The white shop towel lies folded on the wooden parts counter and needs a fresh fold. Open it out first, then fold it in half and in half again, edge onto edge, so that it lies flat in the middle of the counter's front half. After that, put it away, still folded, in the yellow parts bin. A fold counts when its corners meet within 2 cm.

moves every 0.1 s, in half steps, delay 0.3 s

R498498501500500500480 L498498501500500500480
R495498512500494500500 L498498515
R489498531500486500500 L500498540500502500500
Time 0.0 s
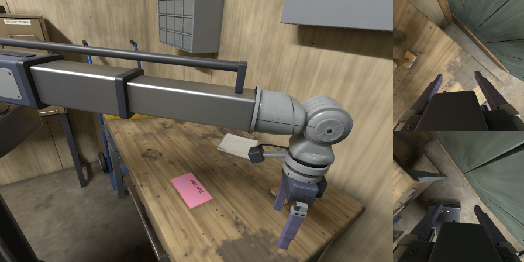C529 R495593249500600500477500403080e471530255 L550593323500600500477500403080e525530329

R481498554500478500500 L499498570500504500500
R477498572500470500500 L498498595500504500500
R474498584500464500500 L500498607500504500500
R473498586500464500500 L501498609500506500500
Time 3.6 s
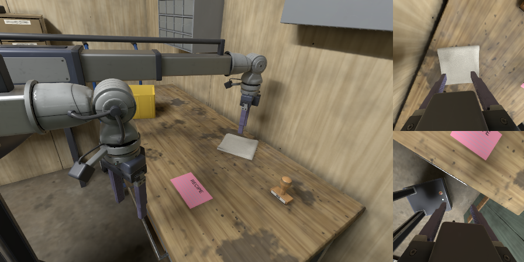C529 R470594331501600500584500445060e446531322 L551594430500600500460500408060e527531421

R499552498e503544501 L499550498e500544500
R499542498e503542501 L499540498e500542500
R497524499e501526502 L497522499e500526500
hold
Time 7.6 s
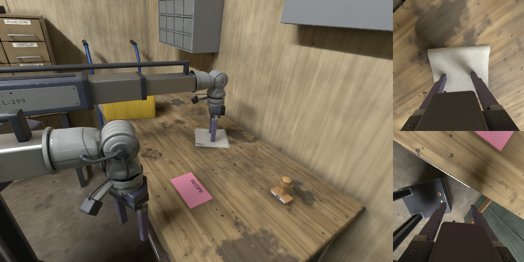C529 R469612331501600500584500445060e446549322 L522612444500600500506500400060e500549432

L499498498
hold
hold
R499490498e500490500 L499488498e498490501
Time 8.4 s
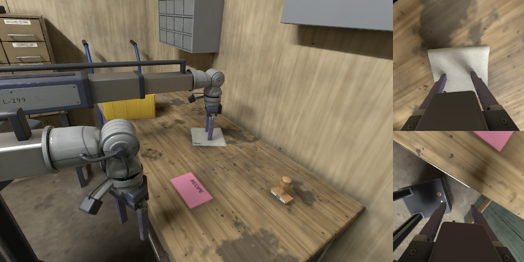C529 R470611331501600500584500445060e446549322 L520611445500600500510500401060e498549433

hold
hold
L495498504500486500474
L488496508502468499500
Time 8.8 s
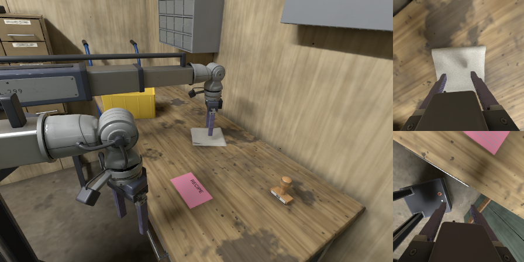C529 R470606331501600500584500445060e446543322 L520606445500600500510500401060e498543433

L479496513502448499500
L476496516499436498500
L474496519499432498500
L474496517500432500500
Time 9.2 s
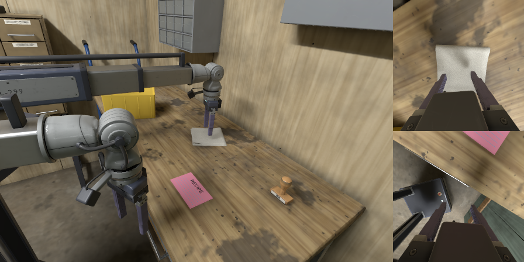C529 R470606331501600500584500445060e446543322 L518606446500600500525500403060e497543434

L474496517500432500500
L474496517500432500500
L474496519500430500500
L474496519500432500500
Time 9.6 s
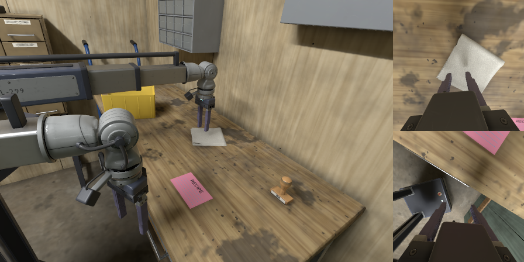C529 R470606331501600500584500445060e446543322 L513606450500600500569500428034e491543437

L474496517500432500500
L476496516500434500500
L480496515500444500500
L485496511500456500500
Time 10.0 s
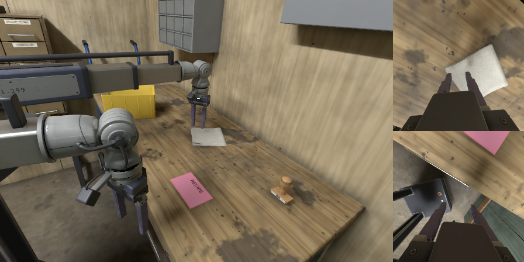C529 R470606331501600500584500445060e446543322 L507606454500600500595500470034e486543440

L492496502500476500500
L497496499
hold
hold
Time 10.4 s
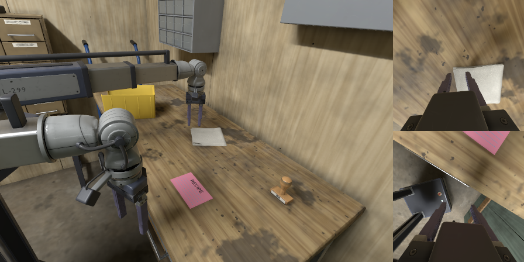C529 R470606331501600500584500445060e446543322 L503606457500600500600500508034e483543443

L499498498
hold
R499502498 L499500498
R499504498 L499502498
R499506498 L499504498
R499506498 L499504498
R499506498 L499506498
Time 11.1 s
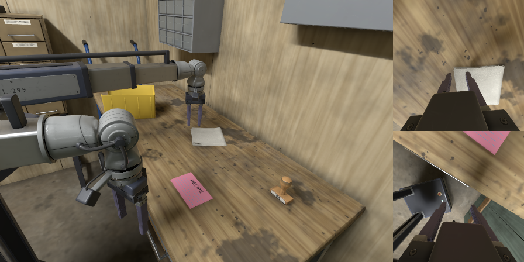C529 R470607331501600500584500445060e446544322 L503607457500600500600500509034e482544443

R499508498 L499506498
R499508498 L499508498
R499508498 L499506498
R497508499 L499506498
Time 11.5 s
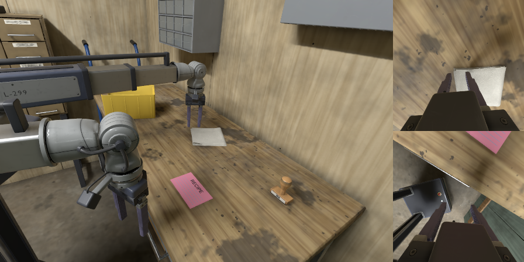C529 R470608331501600500584500445060e446545322 L503608457500600500600500509034e482545443

R497506499 L499506498
R499506498 L499506498
R499504498 L499504498
R499504498 L499502498
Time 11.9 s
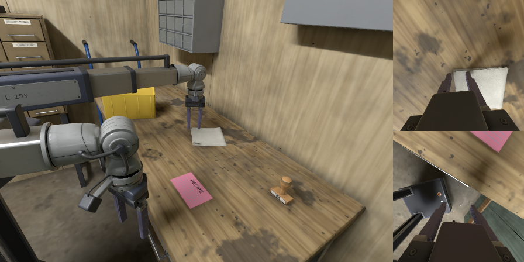C529 R469610331501600500584500445060e446547322 L503610457500600500600500509034e482547443

L499500498
hold
hold
L504498499500500500466
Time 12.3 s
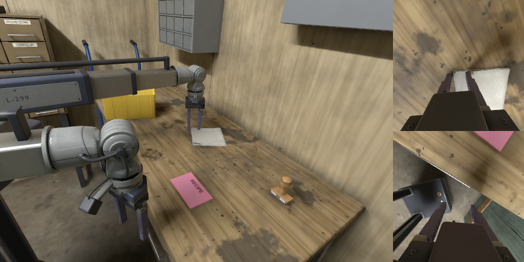C529 R469612331501600500584500445060e446549322 L503612457500600500600500509034e482549443

L508498500
L510498499
L510498499
L510498499
L510498499
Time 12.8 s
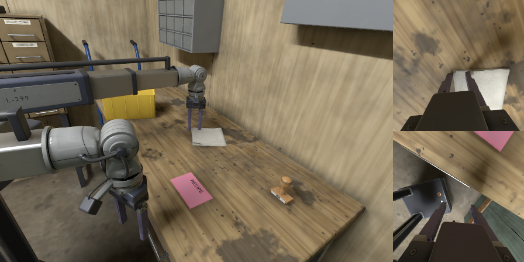C529 R469612331501600500584500445060e446549322 L505612458500600500600500509029e483549443

hold
hold
hold
R499496498 L500494500
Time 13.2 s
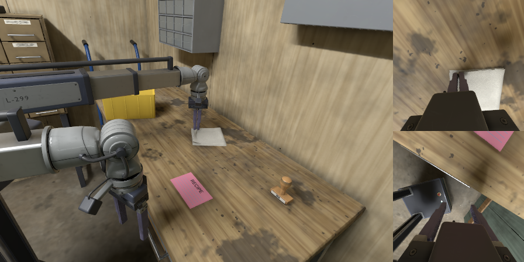C529 R469612331501600500584500445060e446549322 L507612458500600500600500509004e485549444

R499482498e500484500 L500480500e500484500
R499464498e500466500 L499462498e500466500
R499450498e500456500 L499448498e499456498
R499444498e500454500 L499442498e499454498
R499446498e500454500 L499446498e499454498
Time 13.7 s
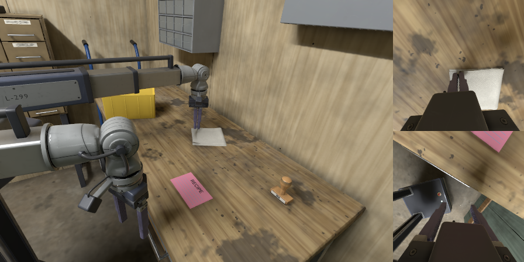C529 R469609331501600500584500445060e446548322 L507609458500600500600500509004e486548444

R499454498e500456500 L499454498e499456498
R499470498e500472500 L499470498e499472498
hold
hold
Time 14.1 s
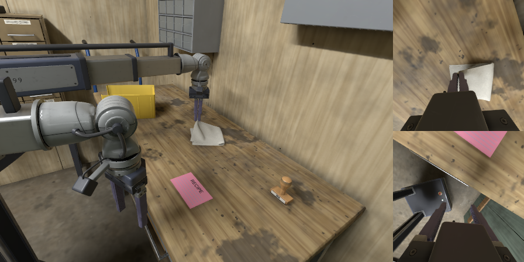C529 R469599331501600500584500445060e446538322 L507599458500600500600500509004e486538444

hold
hold
R499498498
hold
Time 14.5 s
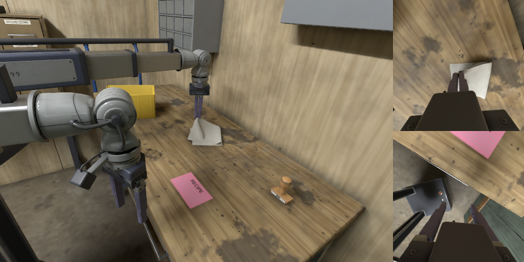C529 R469597331501600500584500445060e446534322 L507597458500600500600500509004e486534444

R499504498 L499502498
R499518498e500520500 L499516498e499520498
R499534498e500534500 L499534498e499534498
R499546498e500544500 L499546498e499544498
R499548498e500546500 L499548498e499546498
R499542498e500544500 L499542498e499544498
R499528498e500530500 L499526498e499530498
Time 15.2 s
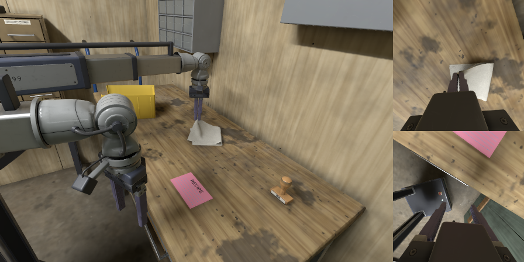C529 R469601331501600500584500445060e446538322 L507601458500600500600500509004e486538444

hold
hold
hold
hold
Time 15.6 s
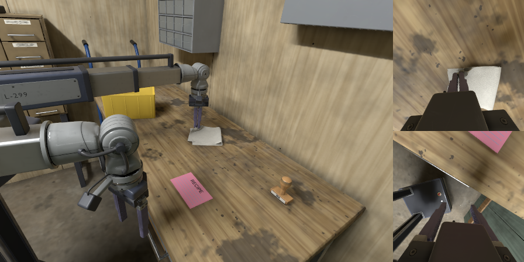C529 R470610331501600500584500445060e446547322 L507610458500600500600500509004e486547444

L499498498500500500527
hold
hold
hold
hold
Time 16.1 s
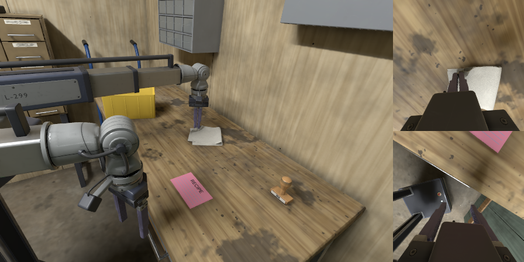C529 R470610331501600500584500445060e446547322 L507610458500600500600500509004e486547444

hold
hold
L495498497
L491498497
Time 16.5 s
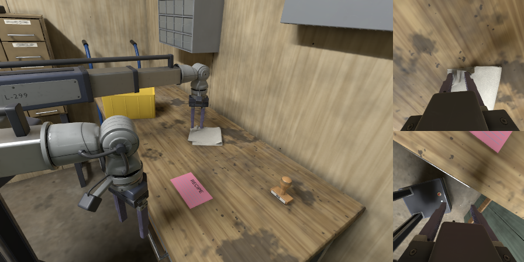C529 R470610331501600500584500445060e446547322 L507610458500600500600500509031e486547444

L486498496
L482498497
L474498498
L469498495
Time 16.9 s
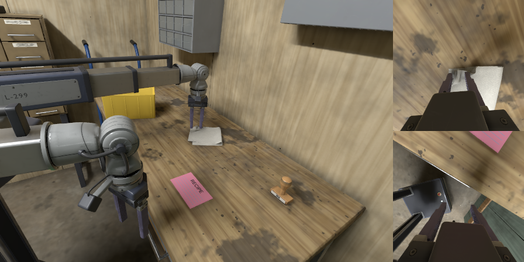C529 R470610331501600500584500445060e446547322 L506610458500600500600500509031e485547444

L469498495
L474498496
L482498497
hold
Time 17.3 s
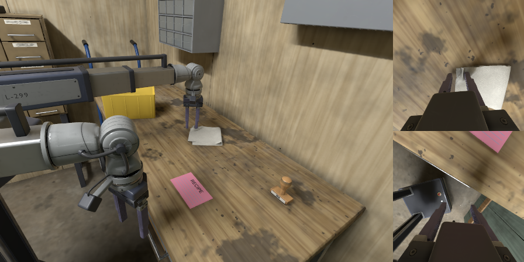C529 R470610331501600500584500445060e446547322 L500610457500600500600500509031e480547443

hold
hold
L489498497
L480498496
L482498497
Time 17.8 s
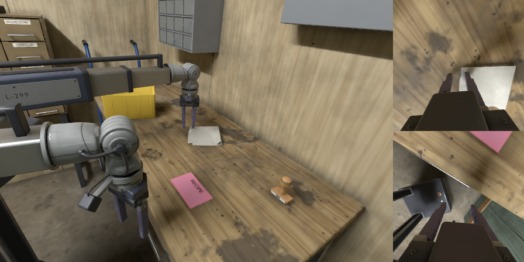C529 R470610331501600500584500445060e446547322 L497610457500600500600500509031e477547442

hold
hold
hold
hold
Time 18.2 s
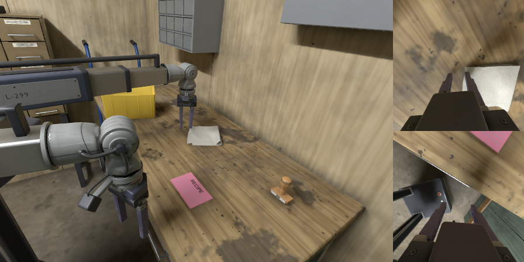C529 R469610331501600500584500445060e446547322 L495610457500600500600500509031e474547442

hold
L499498496
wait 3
R499500498 L499500498
R499508498e500510500 L499506498e499510498
R499512498e500514500 L499512498e499514498
R499510498
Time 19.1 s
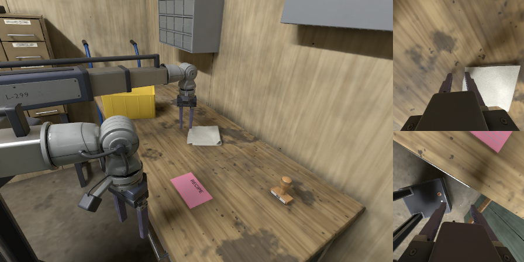C529 R470610331501600500584500445060e446547322 L495610456500600500600500509031e474547442

hold
L499498498
R500500500
hold
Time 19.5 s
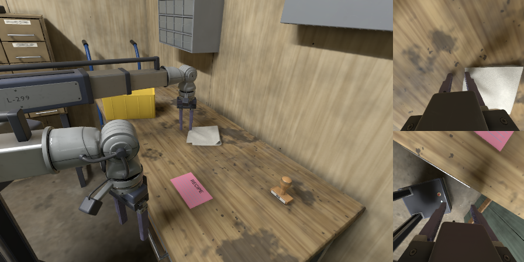C529 R469612331501600500584500445060e446549322 L494612456501600500600499509031e474549442

hold
R499490498e500492500 L499490498e502492499
R499478498e500478500 L499476498e502478499
R499468498e500468500 L499466498e502468499
R499468498e500470500 L499468498e502470499
